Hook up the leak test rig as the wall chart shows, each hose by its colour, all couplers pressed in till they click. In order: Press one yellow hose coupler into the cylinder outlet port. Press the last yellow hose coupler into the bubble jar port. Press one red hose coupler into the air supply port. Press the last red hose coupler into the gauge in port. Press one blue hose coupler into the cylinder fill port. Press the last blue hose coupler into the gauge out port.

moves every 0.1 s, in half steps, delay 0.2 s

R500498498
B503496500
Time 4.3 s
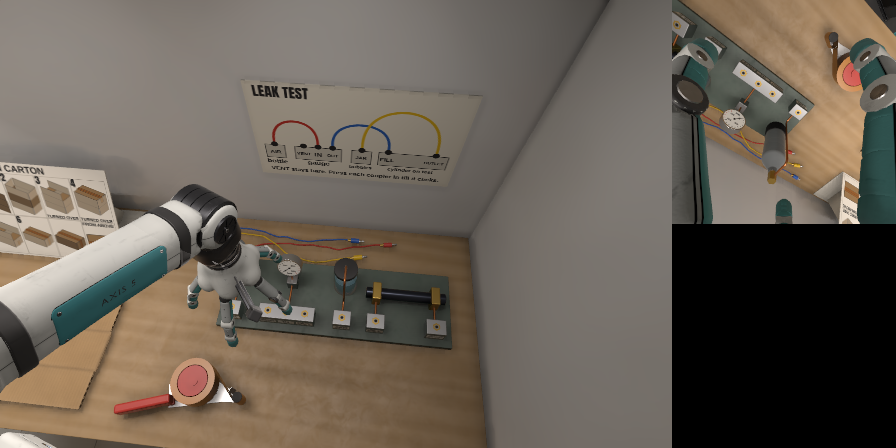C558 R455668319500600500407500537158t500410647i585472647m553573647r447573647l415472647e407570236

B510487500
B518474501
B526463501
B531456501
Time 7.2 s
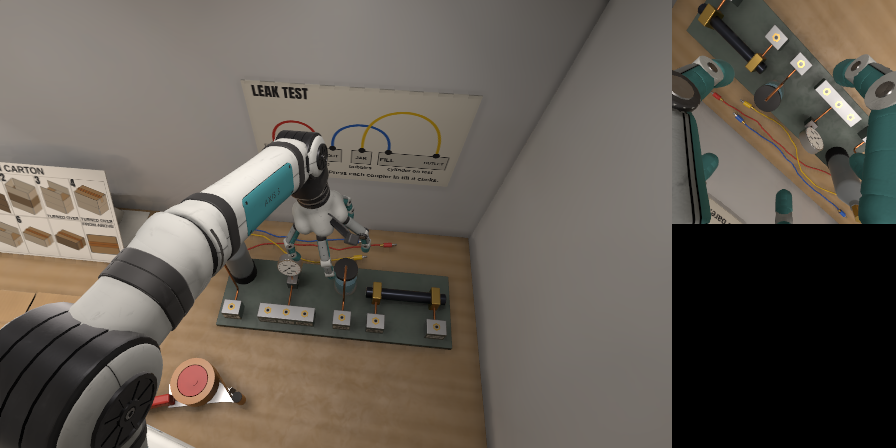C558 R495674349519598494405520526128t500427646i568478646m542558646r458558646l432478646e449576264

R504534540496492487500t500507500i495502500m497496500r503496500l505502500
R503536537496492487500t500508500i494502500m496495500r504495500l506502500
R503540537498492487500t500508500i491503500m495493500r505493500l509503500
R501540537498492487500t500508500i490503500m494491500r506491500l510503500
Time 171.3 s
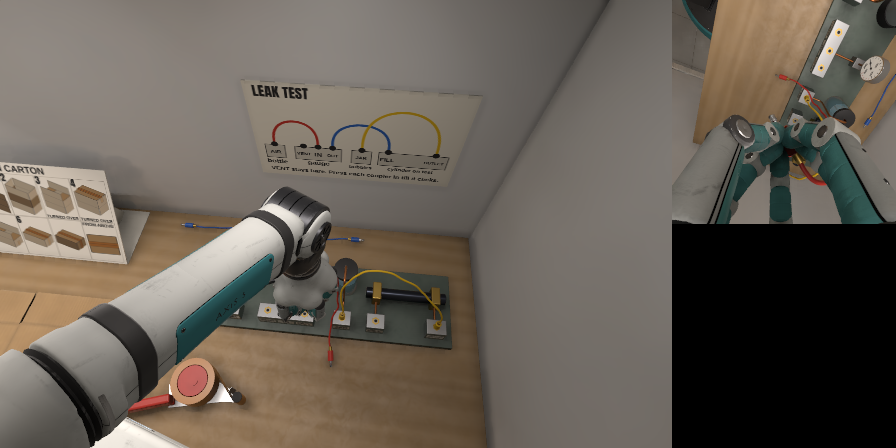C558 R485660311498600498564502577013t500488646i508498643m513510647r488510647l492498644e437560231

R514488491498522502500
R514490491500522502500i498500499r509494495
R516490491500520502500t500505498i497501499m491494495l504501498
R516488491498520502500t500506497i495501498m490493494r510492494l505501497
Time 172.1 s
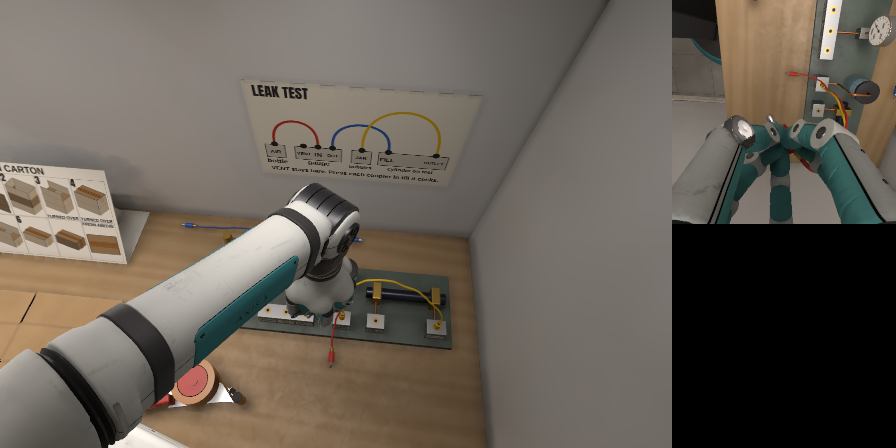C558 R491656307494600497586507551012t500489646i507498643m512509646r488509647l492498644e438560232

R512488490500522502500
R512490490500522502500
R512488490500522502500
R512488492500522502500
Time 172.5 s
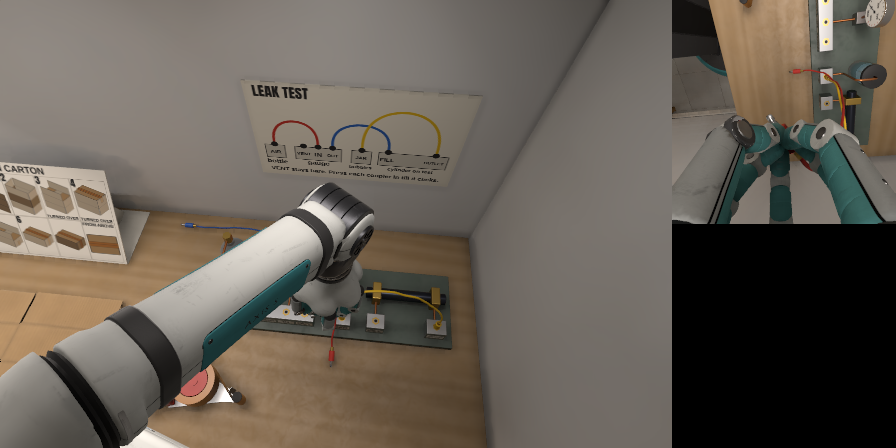C558 R493654306492600497592508538011t500489645i507498643m512509646r488509647l493498643e438560232

R512488492500522502500
R512488492500522502500
R514488493500522502500
R514488493500522502500
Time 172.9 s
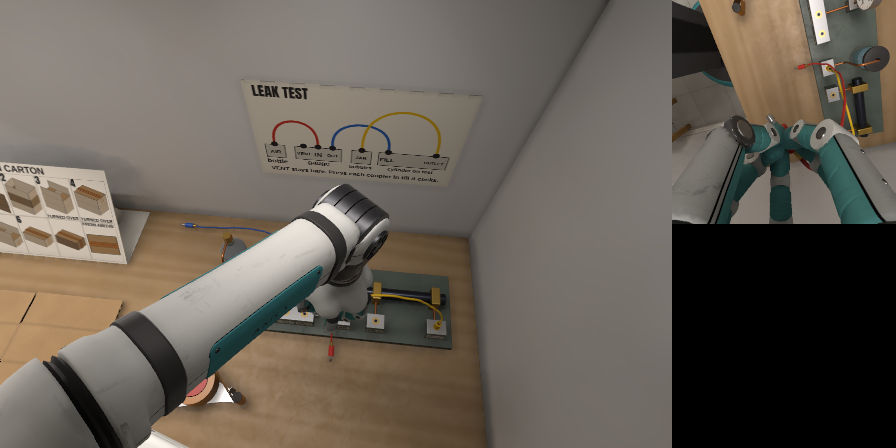C558 R496651304490599499598510520011t500489645i507498643m512509646r488509647l493498643e438560232

R512488492500522502500
R512488492500522502500
R510490492500518500500m491491493
R507494493500512500500i495501497l506501497
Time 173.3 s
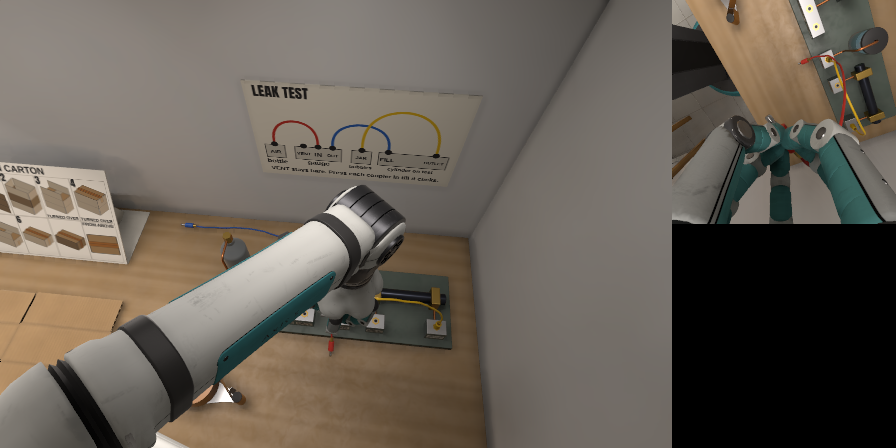C558 R498649303488599500599512503008t500489645i507498643m508510646r493510646l493498643e438560232

Rt500499501i505498504m501501501r499500501l495498503
Rt500499500i504498503m500499500r500499500l497499502
Rt500504498i499500499m497495497r503495497l502500499
Rt500501500i502499501m499499500r500499500l498499502
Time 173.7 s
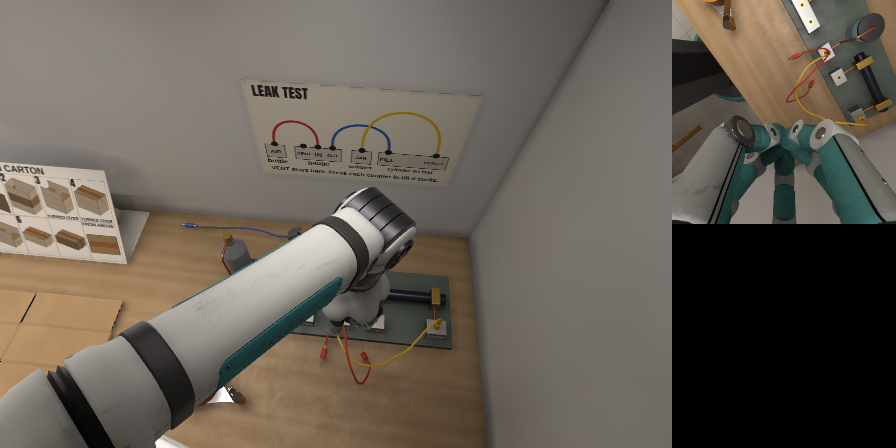C558 R500648302488599501599512496008t500488646i507498643m507510646r493510646l492498644e438560231

hold
hold
hold
Ri501500501
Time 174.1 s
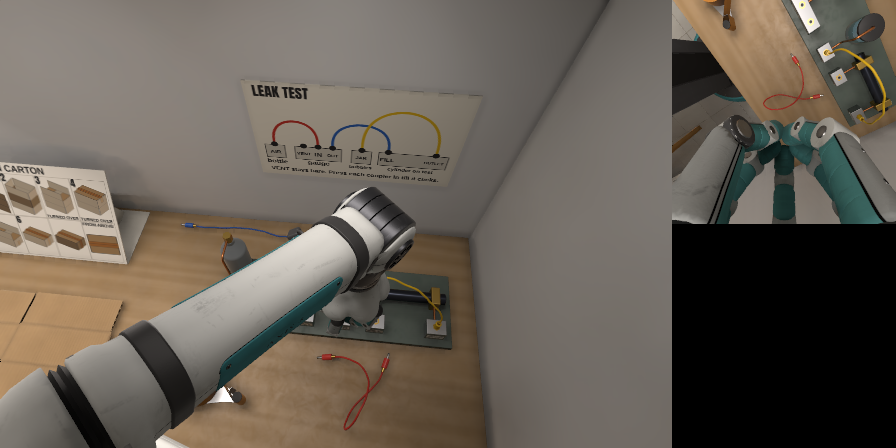C558 R500648302488599501599512496011t500486647i510497645m508511647r493510647l489496646e438560231

hold
hold
hold
hold
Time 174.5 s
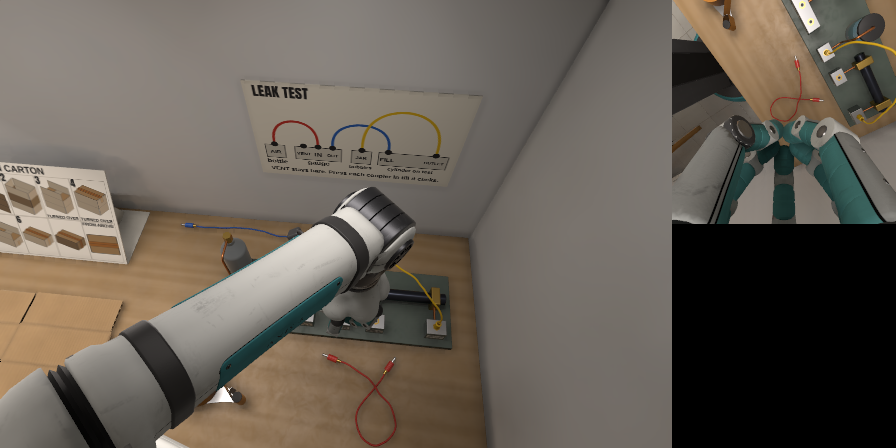C558 R500648302488599501599512496010t500486647i511496646m508511647r492510647l489496647e438560231

hold
hold
hold
hold
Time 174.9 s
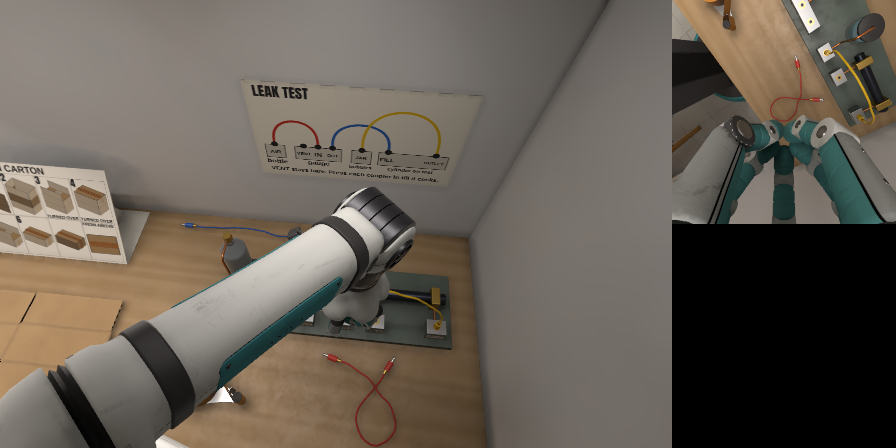C558 R500648302488599501599512496010t500486647i511496647m507511647r492510647l489496647e438560231

hold
hold
hold
hold
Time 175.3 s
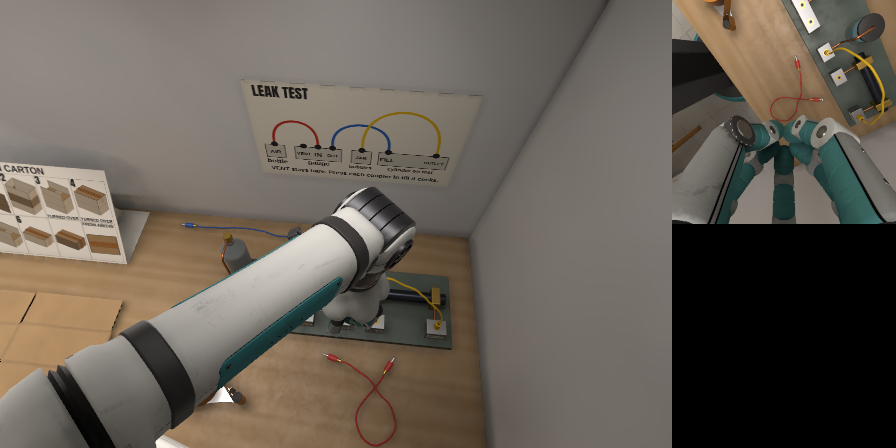C558 R500648302488599501599512496010t500486647i511496647m507511647r492510647l489496647e438560231

hold
hold
hold
hold
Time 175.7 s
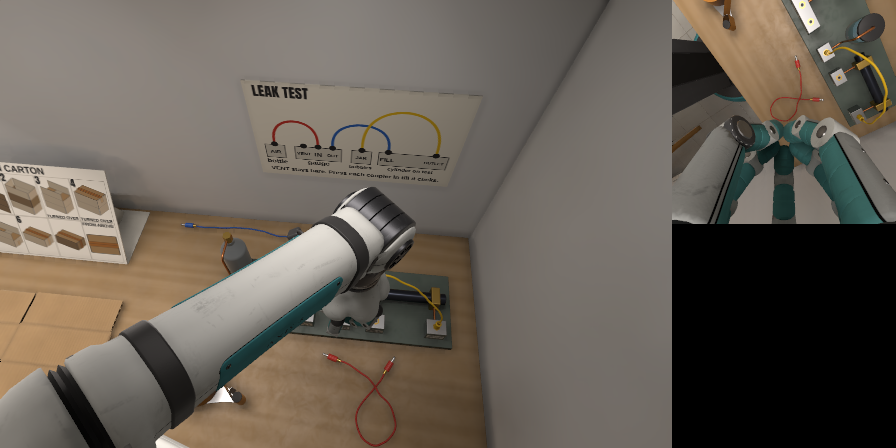C558 R500648302488599501599512496010t500486647i511496647m507511647r492510647l489496647e438560231

hold
hold
hold
hold
hold
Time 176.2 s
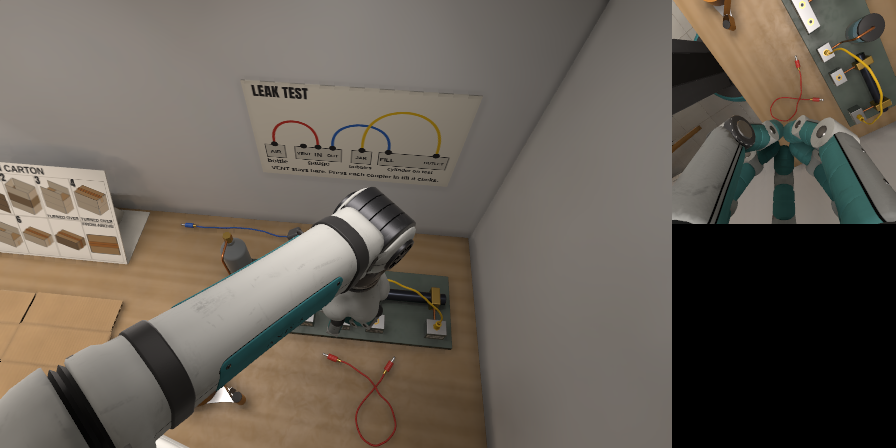C558 R500648302488599501599512496010t500486647i511496647m507511647r492510647l489496647e438560231

hold
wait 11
R500518500501504504500t500500499i501500500m501500500r500500499l499500500
R498540502500506508500i502499500r500501500l498500500
R495564503502506511500t500498499i503499500m502502500r499502500l497499500
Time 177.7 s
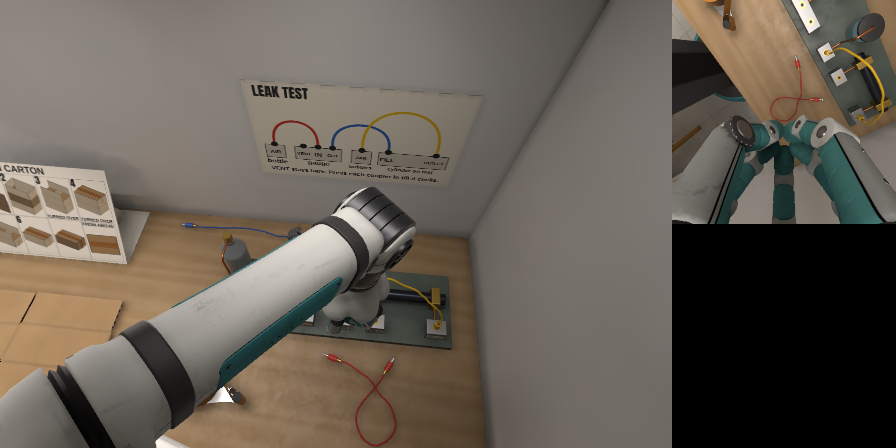C558 R499649303487599501599513495011t500486647i511496647m508511647r492510647l489496647e439560232

R493580503504508513500t500499500i502499500m500501500r499501500l498499500
R492588500503510515500t500496500i504499500m502503500r497503500l496499500
R492590500503510515500t500499500i502499500m501501500r499501500l498499500
R494590501505510515500t500496500i505499500m503504500r497504500l495499500
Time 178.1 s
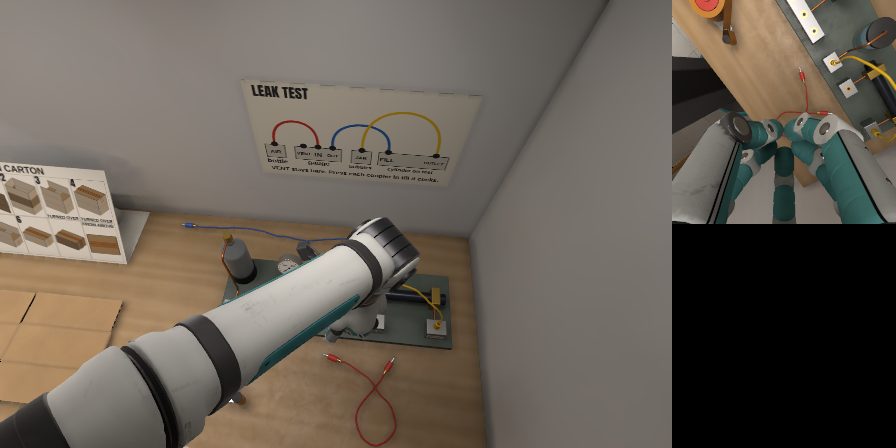C558 R498663304479598503597521490013t500485647i514495646m509512647r492512647l486495647e443560236

R494590501505510515500t500499500i502500500m501502500r499502500l498500500
R494588501506510513500t500496500i504499500m503504500r497504500l496499500
R494588501504508513500t500499500i501499500m501501500r499501500l499499500
R494588501503508515500t500495500i504498500m503504500r497504500l496498500
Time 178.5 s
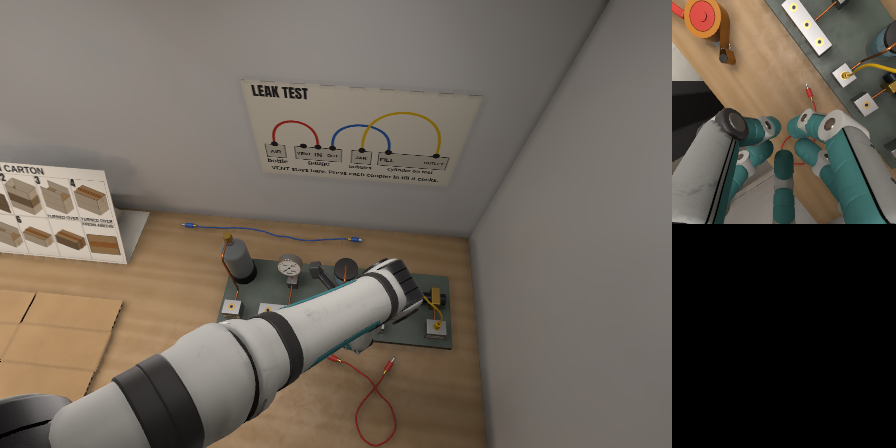C558 R496683304468594508593533484020t500482647i517495646m511515647r489515647l483495646e453563244

R495588503505510515500t500498500i502499500m501501500r499501500l498499500
R495588505506510513500t500495500i505499500m503504500r497504500l495499500
R493588505504510513500t500499500i502500500m501501500r499501500l498500500
R496588501504510513500t500496500i505499500m503504500r497504500l495499500
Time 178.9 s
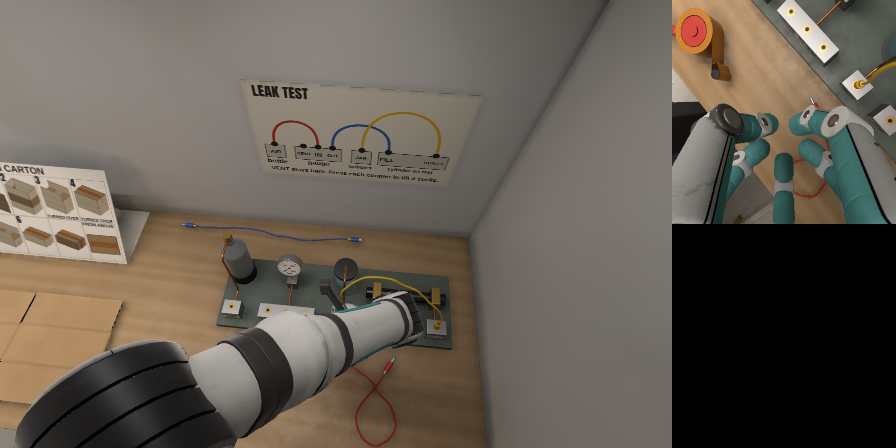C558 R494705306457589514587545478028t500478647i521493646m513518647r487518646l479493646e469571256

R500588500504510513500t500495500i506498500m503505500r497505500l494498500
R499588504504508511500t500495500l495498500
R498590508504506509500
R498590508502506509500
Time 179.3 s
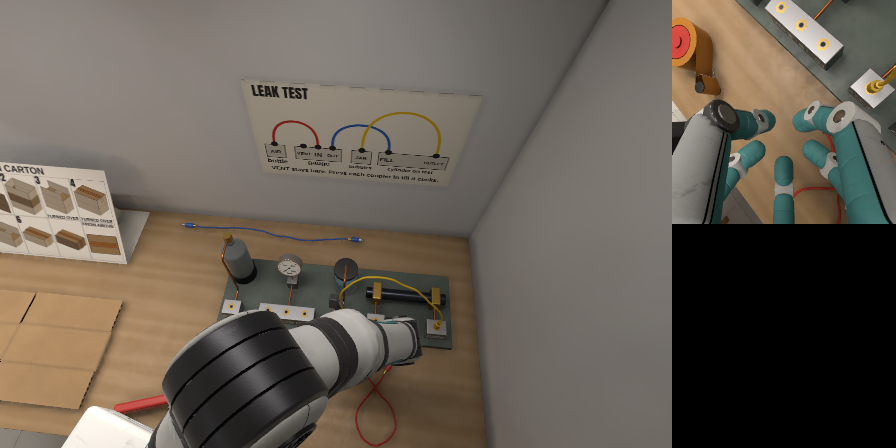C558 R494722307450585518581553474037t500473647i526492646m516522646r484521646l474492646e480580262

R501588506502506509500
R502588509502506509500
R504584511502506509500
R502568511503506507500
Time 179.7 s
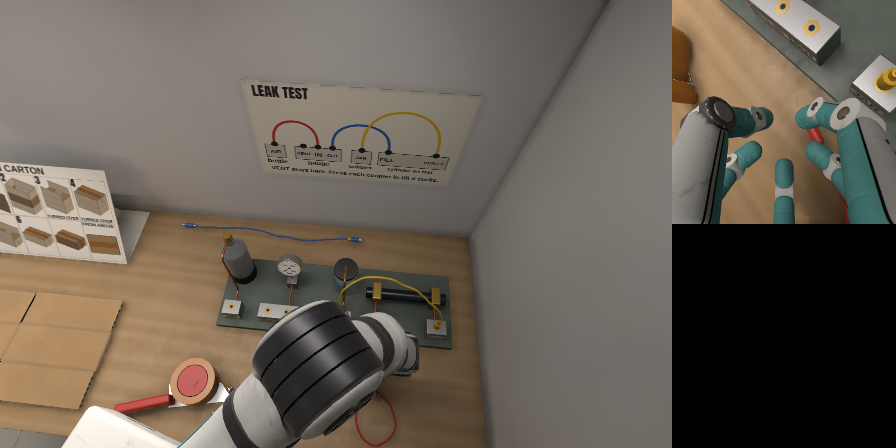C558 R494742309445581522575559471042t500471647i528491646m517523647r483523646l473491646e493596270

R500546508
R500522502502502500500
R500506500
hold
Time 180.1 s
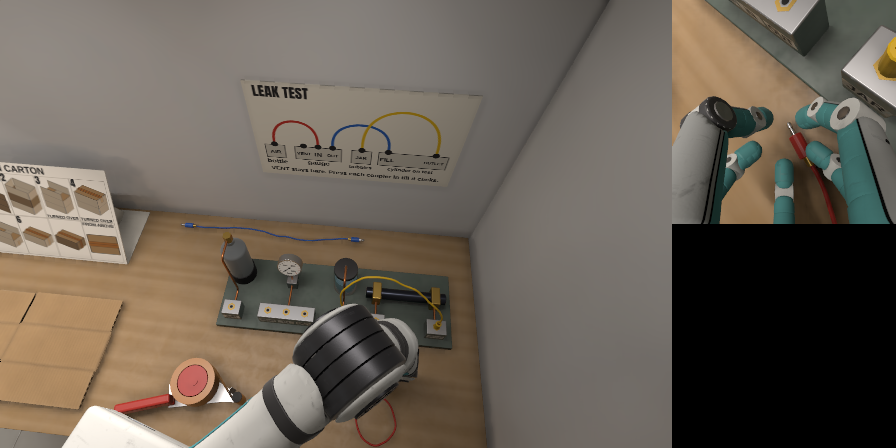C558 R494755311442578524572563470042t500471647i528491646m517524647r483523646l472491646e501610275

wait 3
R498498500
R496498499
hold
hold
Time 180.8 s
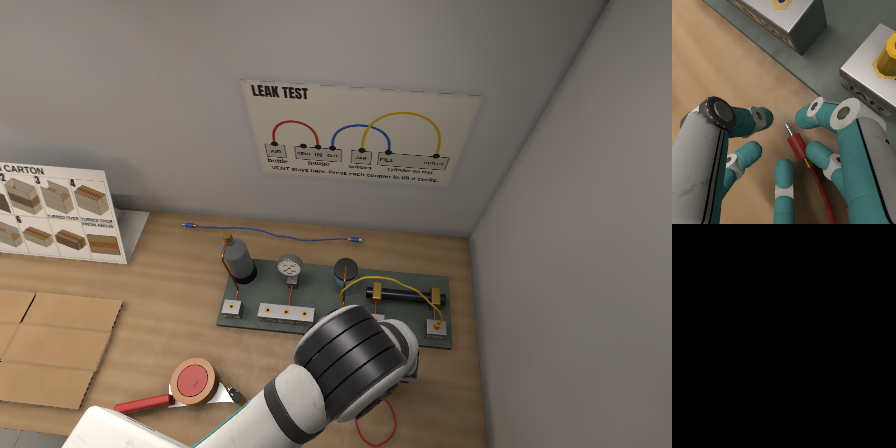C558 R495755311442578525572563470042t500471647i528491646m517524647r483523646l472491646e501611275

hold
R498502498
R500506498
R500510500
R500512500
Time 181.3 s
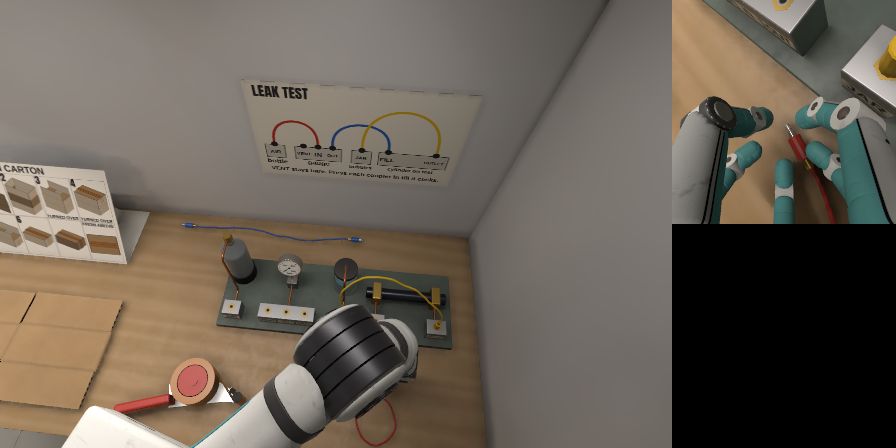C558 R494756311442578525572563470042t500471647i528491646m517524647r483523646l472491646e501612275

R500514498
R499514496
R499512496
R500508498
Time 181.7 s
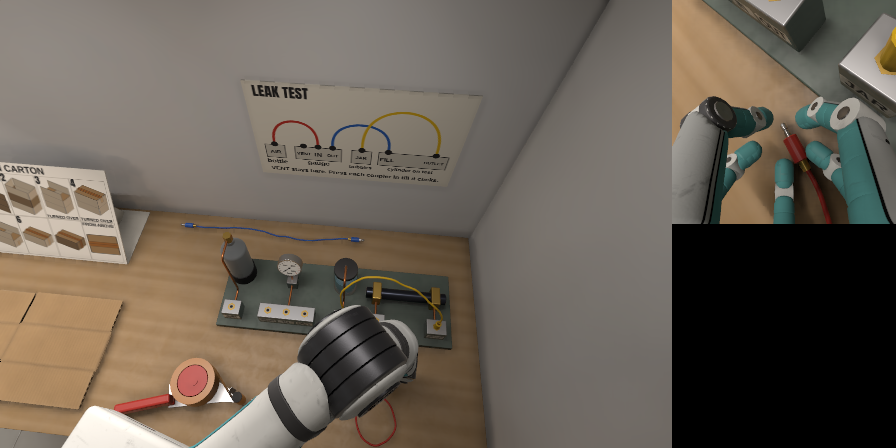C558 R495758312442578525572563470042t500471647i528491646m517524647r483523646l472491646e502614275

hold
hold
hold
R498502500t500502500i499500500m500499500r501500500l501500500
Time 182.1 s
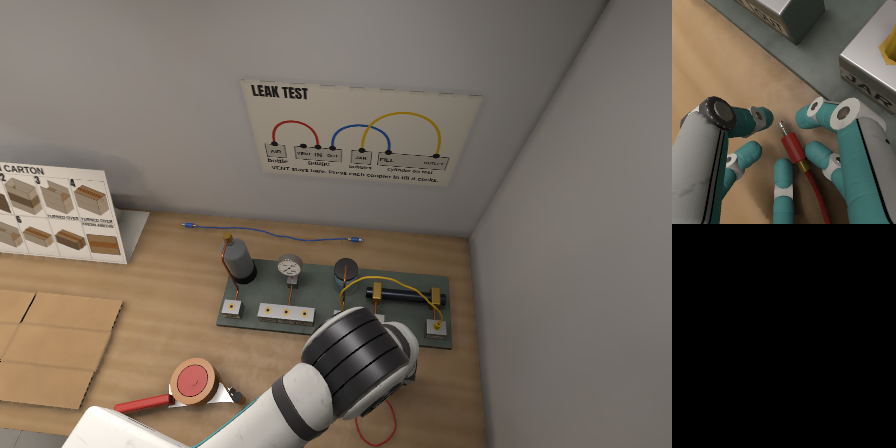C558 R495760311442578525572563470041t500471647i528491646m517523646r483523646l472491646e503616276

R498504498t500504500i496501500m498497500r502497500l504501500
Rt500505500
R500504498t500505500i496501500m497498501r502498501l504501500
R500504498t500505500i495502500m497497501r503497501l505502500
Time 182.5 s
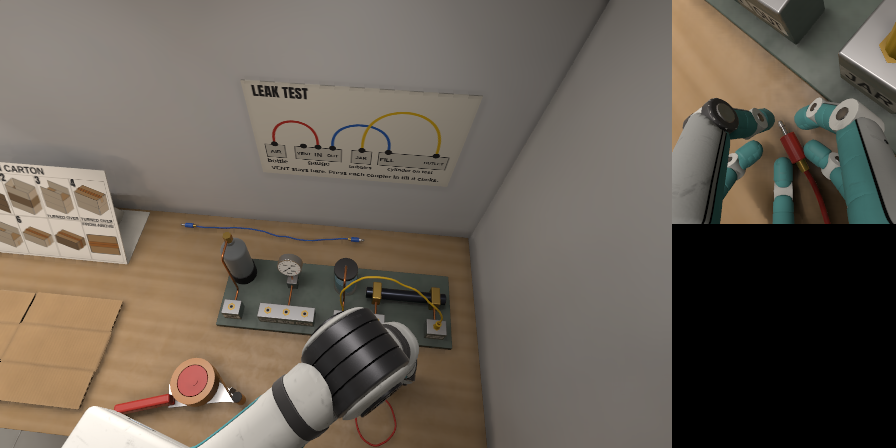C558 R495761311442578525572563470034t500475647i525492646m515520646r485520646l475492646e503616276

R500504498t500505500
R500502498t500505500i496501500m500502500r500503500l505502500
Rt500504500i495501500r500504500l505502500
Rl505501500
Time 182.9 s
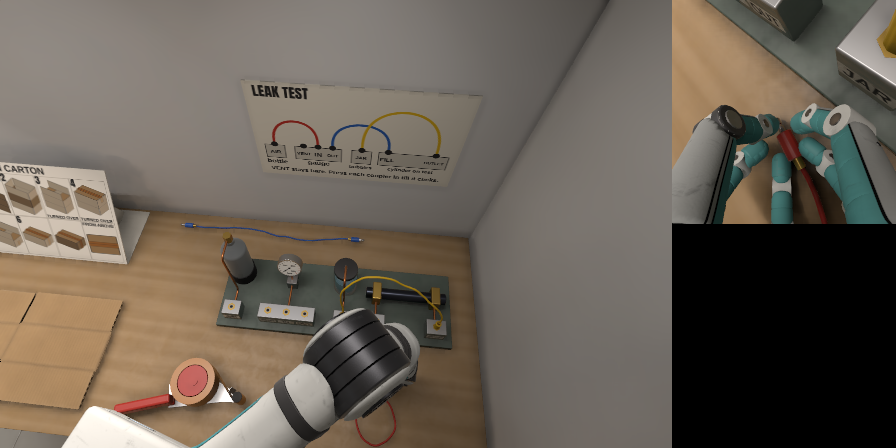C558 R495761311442578525572563470026t500480647i521493646m514516646r486516646l479493647e503617276

Ri499500499m498501500r502502500l501500499
Rt500503498i496501497m496497499r504498499l504501497
Rt500506496i492503495m493493496r507494496l508503494
Rt500507496i491503495m492492495r508493496l509503495
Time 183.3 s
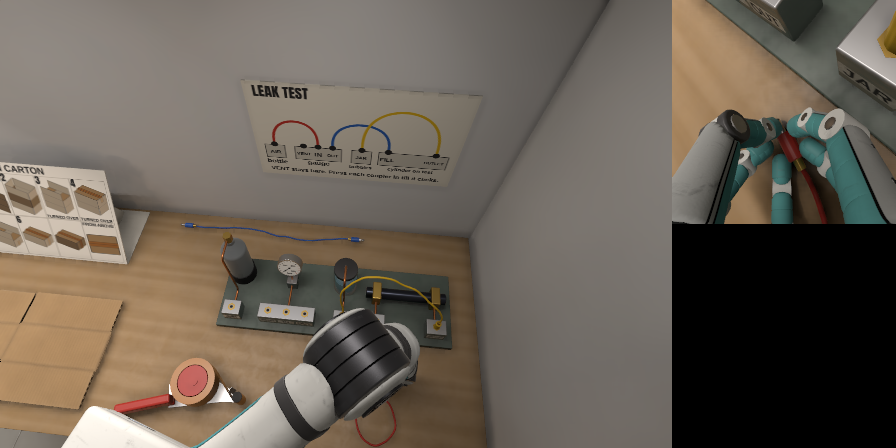C558 R495762311442578525572563470024t500483647i518494646m514516645r485516645l483494646e503617276

hold
Rr507496497
hold
hold
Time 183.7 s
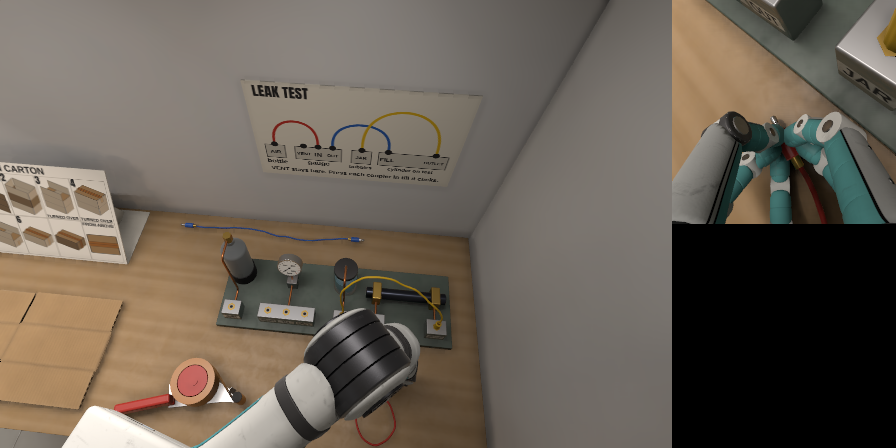C558 R495762311442578525572563470015t500489643i511497642m513511644r487512644l490497642e503617276

R498496498
R498494498
hold
hold
hold
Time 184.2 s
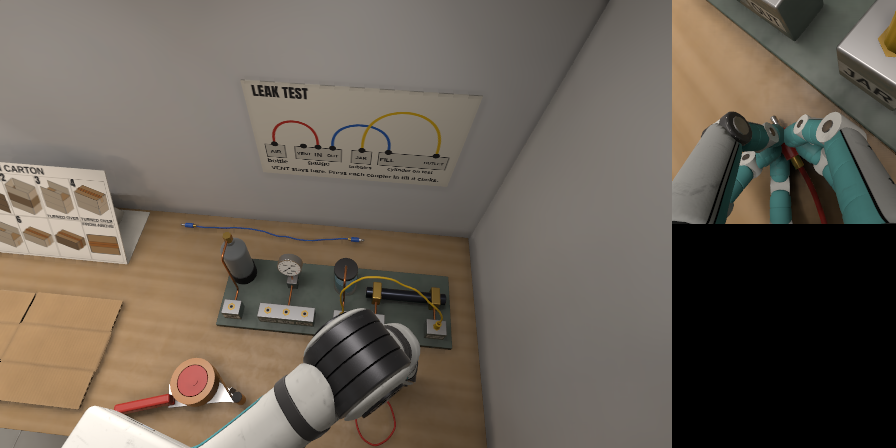C558 R495761311442578525572563470015t500489643i511497642m513511644r487512644l490497642e503616275

R500496500
R498492500
R496488499
R496486497
R496484499
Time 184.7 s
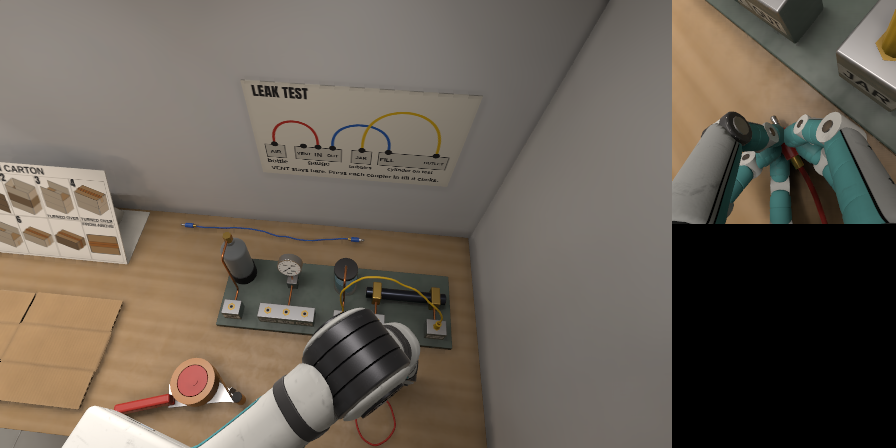C558 R495760311442578525572563470015t500489643i511497642m513511644r487512644l490497642e503615275

R496484499
R496486501
R496490499
R498494500
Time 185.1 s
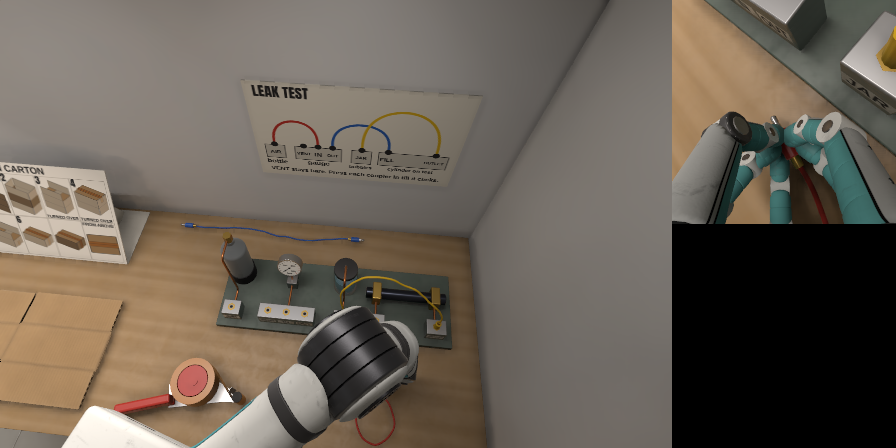C558 R494757311442578525572563470015t500489643i511497642m513511644r487512644l490497642e502613275

hold
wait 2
R494492501
R485484503
R476476508498498500500
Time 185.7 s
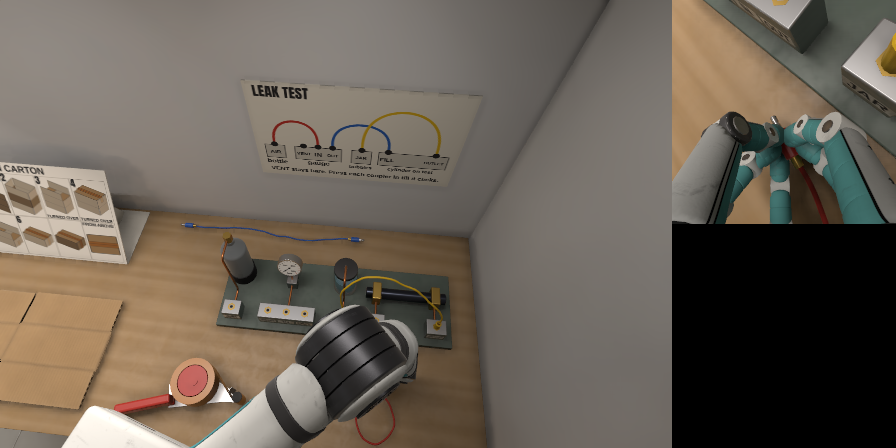C558 R494756311442578525572563470015t500489643i511497642m513511644r487512644l490497642e501612275

R470472508498496498500
R469470510
R468470508500498498500
R468470508498498498500
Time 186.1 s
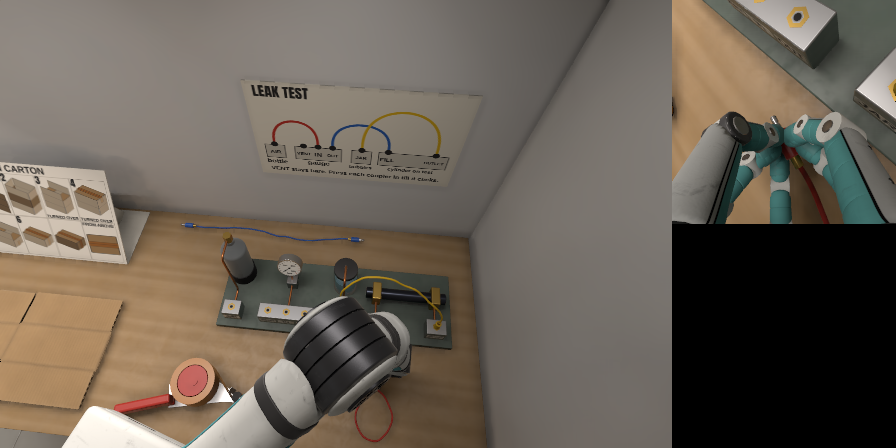C558 R489751313443579523573562471015t500489643i511497642m513511644r487512644l490497642e496606277

R467470510
R467472510498496498500
R466472510
R466474510499496496500
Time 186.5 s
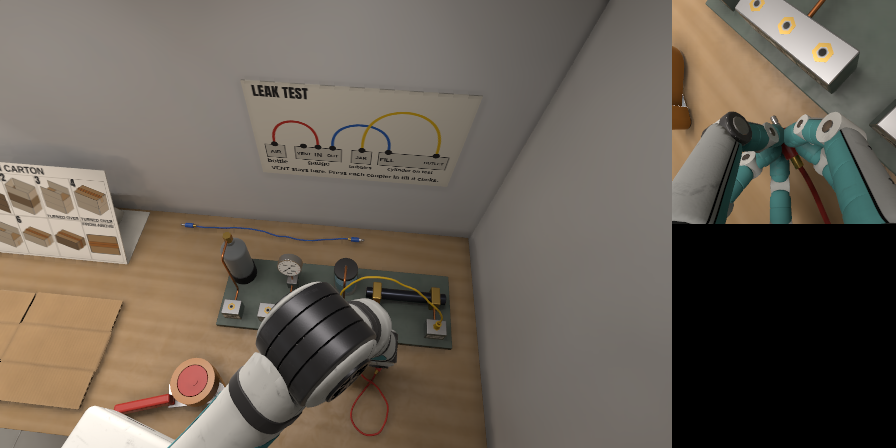C558 R483746315444580522574561471015t500489643i511497642m513511644r487512644l490497642e492601278

R464478507499496496500
R464478507499496496500
R462476509499496496500
R460476508499496494500
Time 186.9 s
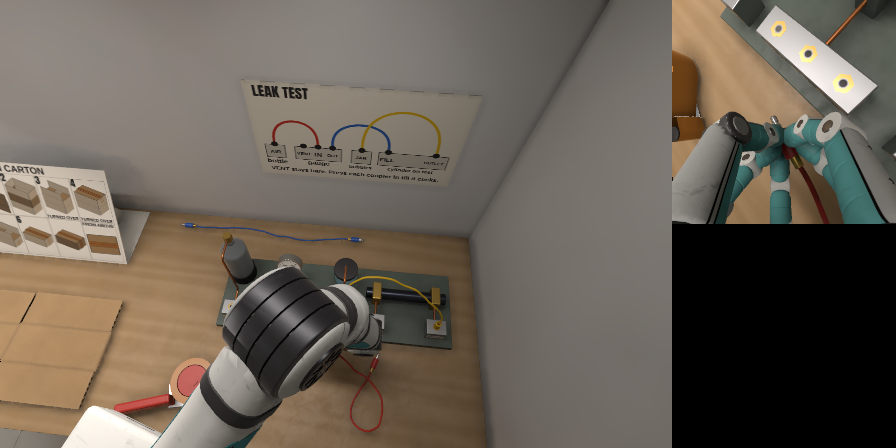C558 R475740318446582519577558473015t500489643i511497642m513511644r487512644l490497642e483593279

R460478508499496494500
R460478506499496496500
R462478507499496496500
R462478507499496496500
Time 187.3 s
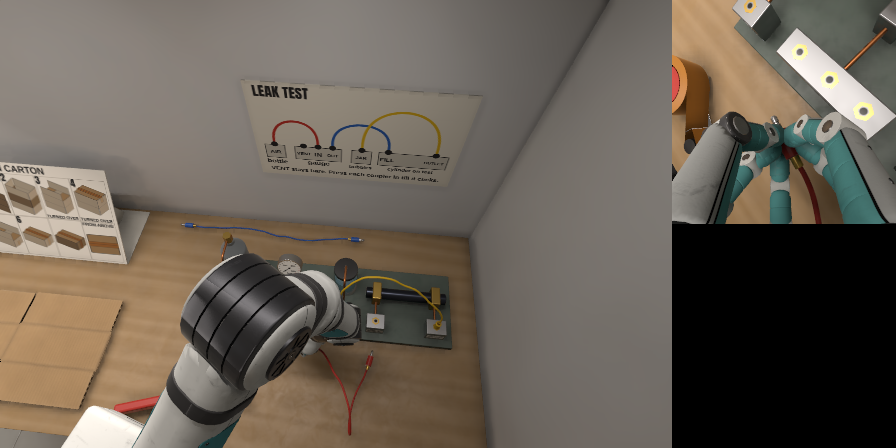C558 R466736320449584517580554474015t500489643i511497642m513511644r487512644l490497642e474588280

R460480508497496495500
R460482508497494493500
R462482509500494492500
R462482507500494490500
